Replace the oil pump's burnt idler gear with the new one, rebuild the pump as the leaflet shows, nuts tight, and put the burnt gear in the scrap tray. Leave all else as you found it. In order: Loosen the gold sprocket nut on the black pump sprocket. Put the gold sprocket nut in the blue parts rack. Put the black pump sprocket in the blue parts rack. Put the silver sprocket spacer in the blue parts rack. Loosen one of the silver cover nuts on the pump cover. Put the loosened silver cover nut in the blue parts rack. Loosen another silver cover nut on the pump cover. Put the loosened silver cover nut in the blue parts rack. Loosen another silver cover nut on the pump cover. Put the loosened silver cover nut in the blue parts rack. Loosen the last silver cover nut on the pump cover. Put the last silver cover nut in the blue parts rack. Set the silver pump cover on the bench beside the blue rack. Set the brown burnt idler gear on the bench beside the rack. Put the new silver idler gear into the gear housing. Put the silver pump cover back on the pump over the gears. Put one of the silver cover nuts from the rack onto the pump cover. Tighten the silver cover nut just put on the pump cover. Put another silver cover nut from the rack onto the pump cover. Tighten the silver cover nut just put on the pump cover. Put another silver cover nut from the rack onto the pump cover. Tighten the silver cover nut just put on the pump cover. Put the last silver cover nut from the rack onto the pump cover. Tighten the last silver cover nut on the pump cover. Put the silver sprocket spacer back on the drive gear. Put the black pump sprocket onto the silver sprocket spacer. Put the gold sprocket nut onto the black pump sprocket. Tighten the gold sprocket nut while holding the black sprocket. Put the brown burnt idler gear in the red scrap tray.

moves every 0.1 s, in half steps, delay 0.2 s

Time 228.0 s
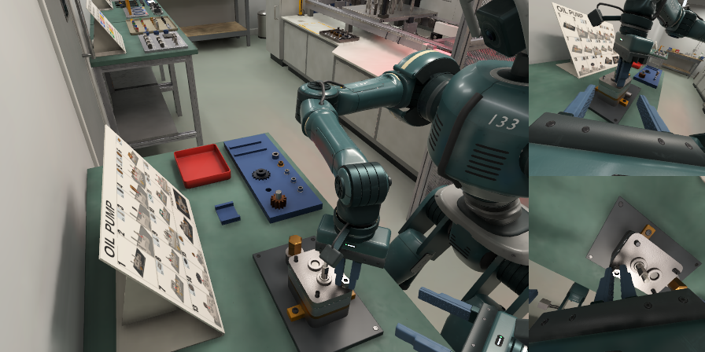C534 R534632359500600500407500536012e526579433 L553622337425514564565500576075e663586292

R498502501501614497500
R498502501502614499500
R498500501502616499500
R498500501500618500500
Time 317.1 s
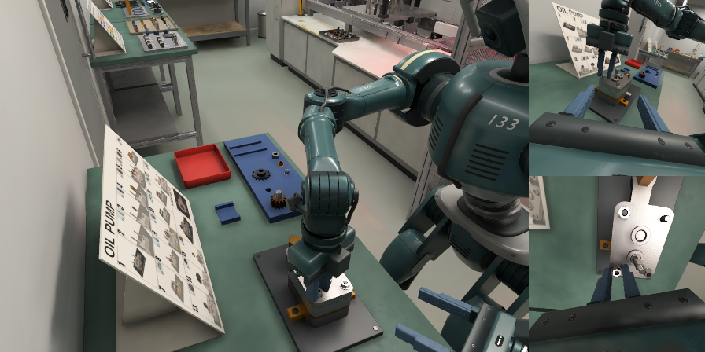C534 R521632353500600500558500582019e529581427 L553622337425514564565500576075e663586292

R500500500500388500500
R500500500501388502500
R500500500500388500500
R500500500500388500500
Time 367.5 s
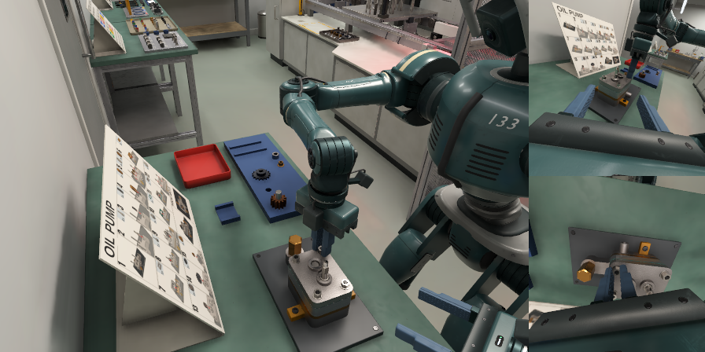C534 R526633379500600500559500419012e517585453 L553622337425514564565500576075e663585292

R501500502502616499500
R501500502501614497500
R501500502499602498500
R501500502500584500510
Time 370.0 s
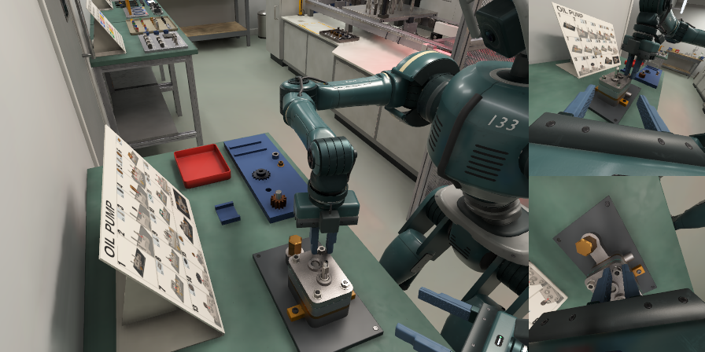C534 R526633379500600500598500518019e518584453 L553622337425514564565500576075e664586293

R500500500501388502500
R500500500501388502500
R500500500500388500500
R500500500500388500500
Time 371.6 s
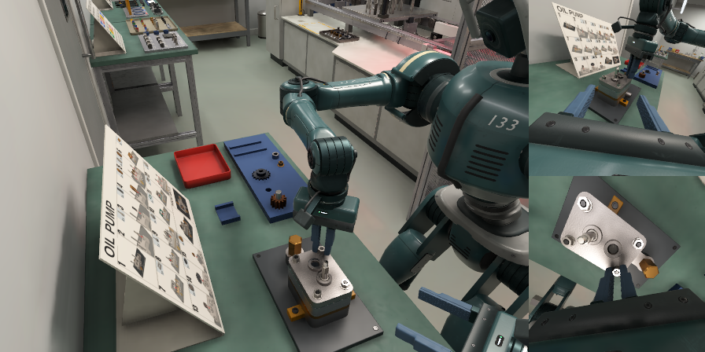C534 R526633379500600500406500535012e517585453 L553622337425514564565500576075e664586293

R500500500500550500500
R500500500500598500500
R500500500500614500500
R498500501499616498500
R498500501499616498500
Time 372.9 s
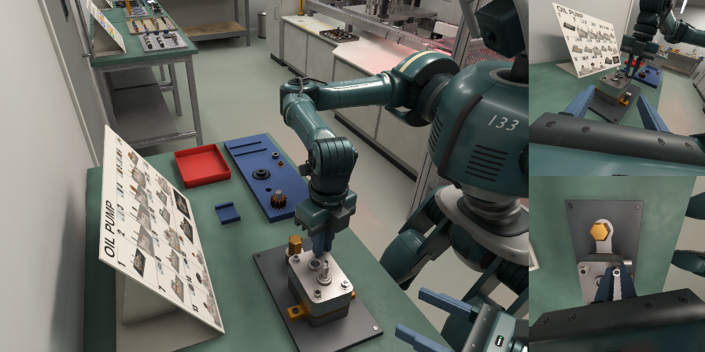C534 R526633379500600500587500549012e518585453 L553622337425514564565500576075e664586293

R499500503502616499500
R499500503501616497500
R499500503501616497500
R501500502502616499500
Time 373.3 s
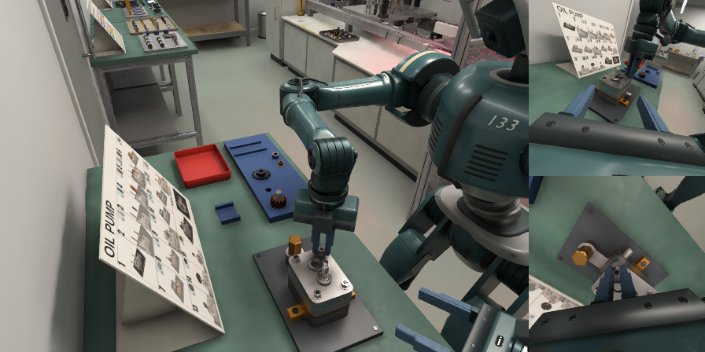C534 R526633379500600500589500453012e517585453 L553622337425514564565500576075e664586293

R501500502502618499500
R501500502500616500500e500490500
R501500502499616498500
R501500502501616497500
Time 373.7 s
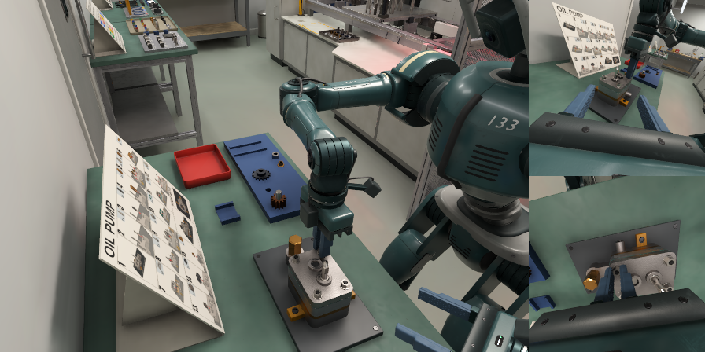C534 R526633379500600500529500404012e517585453 L553622337425514564565500576075e663586293

R501500502501612497500
R501500502502594499500
R500500500500572500500
R500500500500540500500
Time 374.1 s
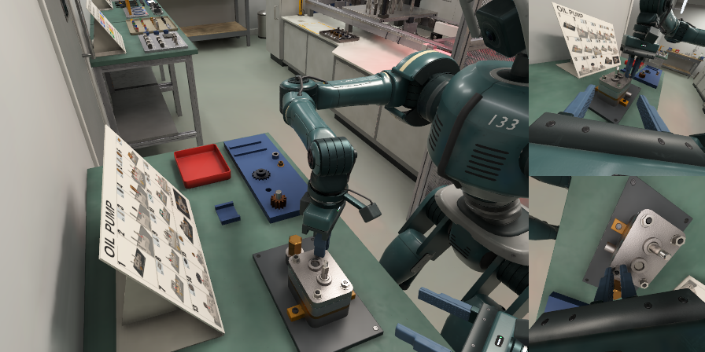C534 R526633379500600500448500415014e517584453 L553622337425514564565500576075e663586293

hold
hold
R500500500500502500510
R500500500500502500506
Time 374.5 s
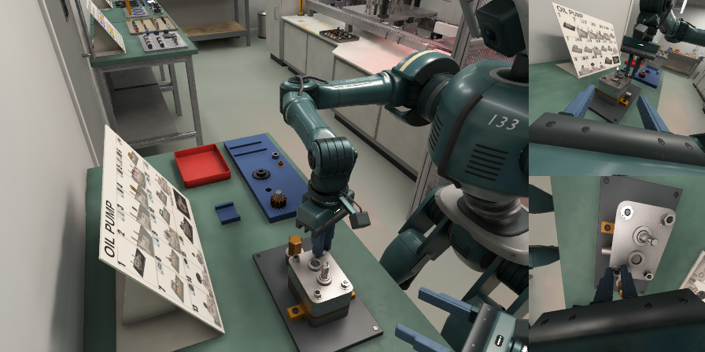C534 R526633379500600500428500430014e517584453 L553622337425514564565500576075e663586293

hold
hold
hold
hold
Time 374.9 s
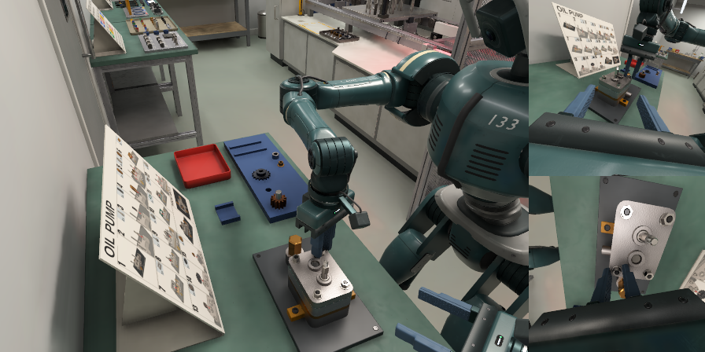C534 R526633379500600500428500431020e517584453 L553622337425514564565500576075e663586293

R501480502
R499462507500496500500
R495460528500482500500
R488468557500468500503
R481474590500450500500
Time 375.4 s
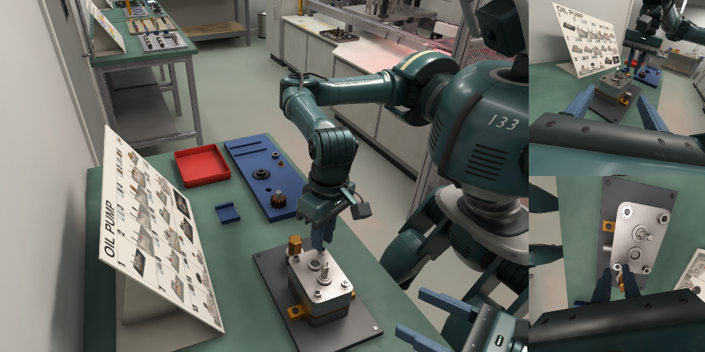C534 R526628381500600500430500429020e517582454 L553622337425514564565500576075e663586293

R479482615500436500504
R476490623500432500500
R476496627503430501500
R477498629503428501500
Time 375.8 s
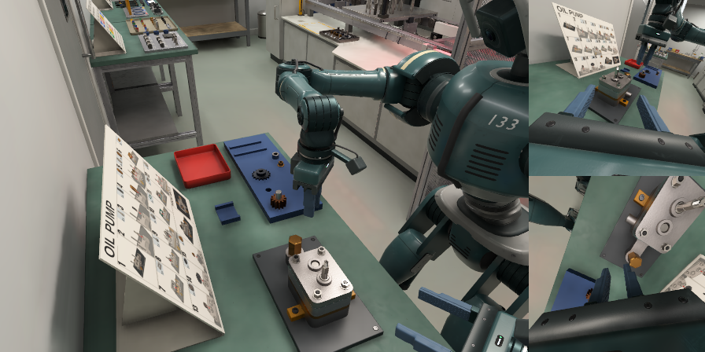C534 R522623402500600499464499407024e515580472 L553622337425514564565500576075e663586293

R476500627503428501503
R476504627503430501500
R476504627503430501500
R477506629503430501500
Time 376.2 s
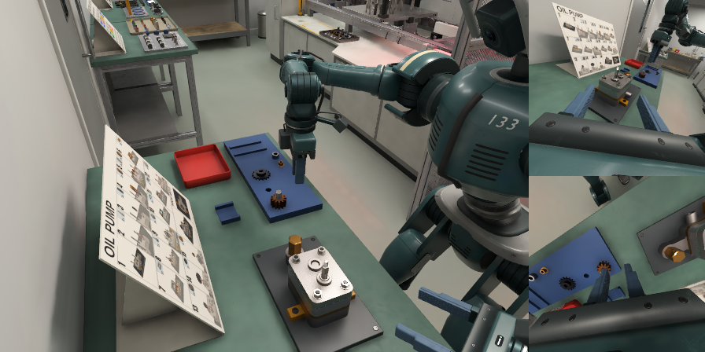C534 R517622430500600500518500402027e521582500 L553622337425514564565500576075e663586293

R477510629503430501503
R478512626502430499500
R479516623502430499500
R479524623503430501500
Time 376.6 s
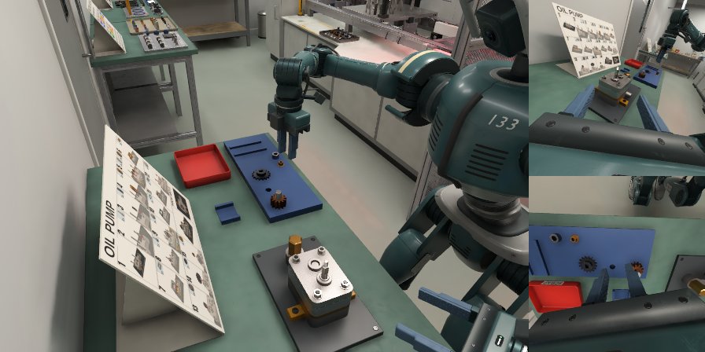C534 R513624458500600500566500425030e536585524 L553622337425514564565500576075e663586293

R479534619503432501503
R482546604503442501500
R486556583502452499500
R491552550502470499500
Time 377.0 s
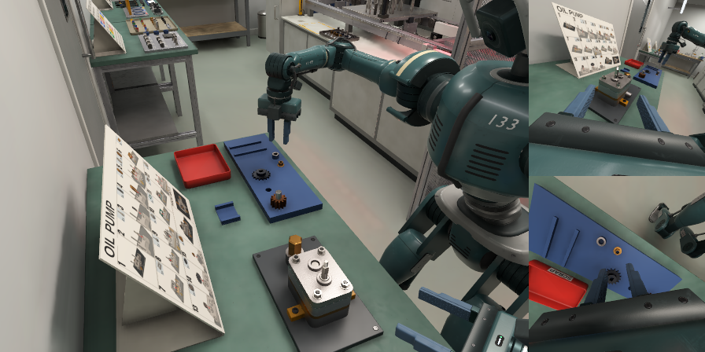C534 R508631484500600499594500467033e555585539 L553622337425514564565500576075e663586293

R496542523503488501500
R498528505501496502500
R500516500
R500510500
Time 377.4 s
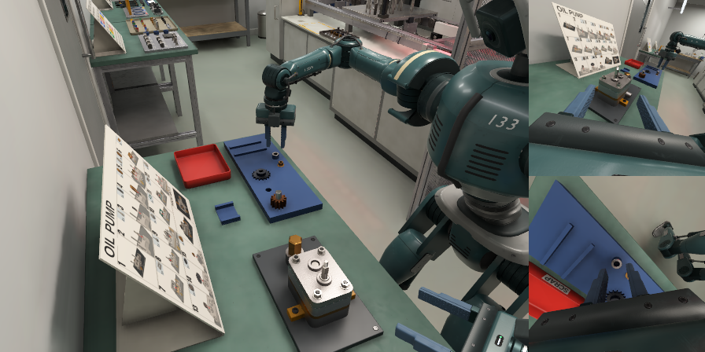C534 R506642493500600500599500485033e562584543 L553622337425514564565500576075e663586293

R500506500
hold
hold
hold
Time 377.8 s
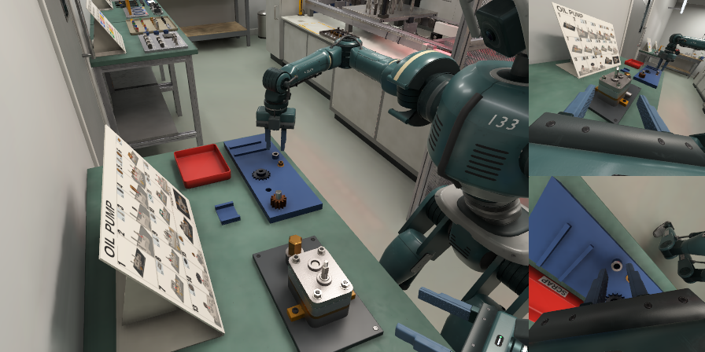C534 R506643494500600500599500485033e563584543 L553622337425514564565500576075e663586293

R499514498
R499526498
R500526500
R500522500
R500516500
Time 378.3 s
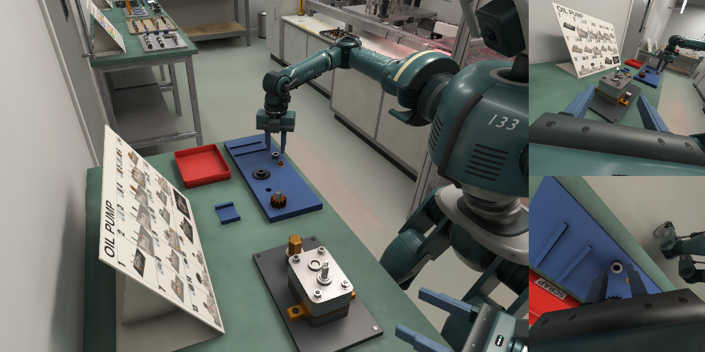C534 R506646493500600500599500485033e562584543 L553622337425514564565500576075e663586293

R500510500
hold
R500504500
R500502500500500500478
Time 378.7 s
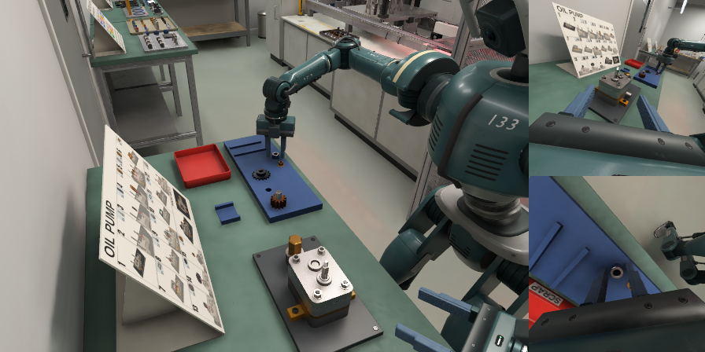C534 R506650493500600500599500485033e562585542 L553622337425514564565500576075e663586293

hold
hold
hold
hold
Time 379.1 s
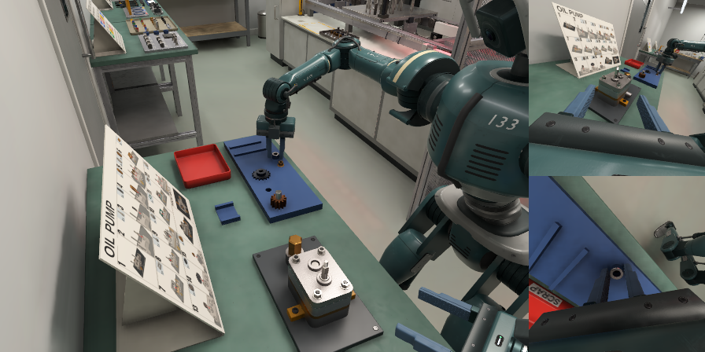C534 R506650493500600500599500485022e562585542 L553622337425514564565500576075e663586293

hold
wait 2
R500474500
R502446495500498500500
R504418475500490500500
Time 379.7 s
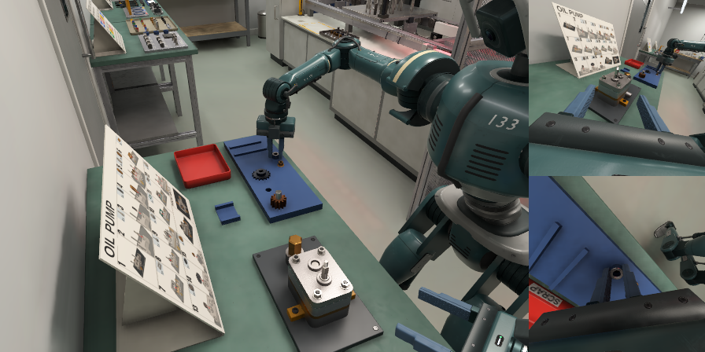C534 R506648493500600500599500485021e562584542 L553622337425514564565500576075e663586293

R506400453499482498500
R510404426499472498500
R513418404500464500500e428498460 Le502500499
R515436387500458500500e416492443
